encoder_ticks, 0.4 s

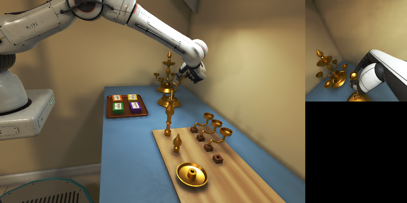R joints 5 56 60 49 64 -56, 842 167 154, -17 72 -67, 97 23 -1, 17, tips 21 40 176, 21 92 178, 9 64 89, -14 61 80, -31 59 72. Torso joints 505. Base. Camera 393 -678 392, 29 87 -39, 95 -30 5
2106,2684,2730,2610,2775,1413,17,21,40,176,21,92,178,9,64,89,-14,61,80,-31,59,72,505,0,0,2048

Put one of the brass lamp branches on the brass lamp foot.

2083,2721,2699,2623,2771,1404,2,23,63,170,25,70,171,9,63,89,-15,61,80,-30,59,73,505,0,0,2048
